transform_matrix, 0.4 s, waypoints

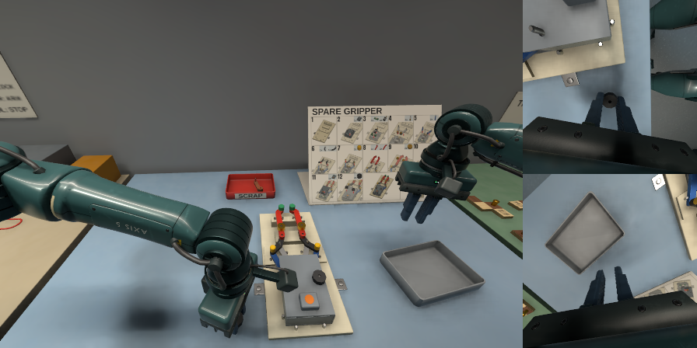R 443 -359 111, 0 0 -100, 32 95 0, 19. L 301 31 17, -1 0 -100, -92 40 1, 23. Base. Camera 118 -5 443, 84 -5 -54, -6 -100 0
right matrix: -0.946 0.324 0.004 0.443 0.324 0.946 0.003 -0.359 -0.003 0.004 -1.000 0.111; gripper: 0.019
left matrix: -0.395 -0.918 -0.013 0.301 -0.919 0.395 0.002 0.031 0.003 0.013 -1.000 0.017; gripper: 0.023
base: 0.000 0.000 0.000

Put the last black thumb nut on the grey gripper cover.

left matrix: -0.272 -0.962 -0.011 0.301 -0.962 0.272 0.000 0.029 0.003 0.011 -1.000 0.077; gripper: 0.000
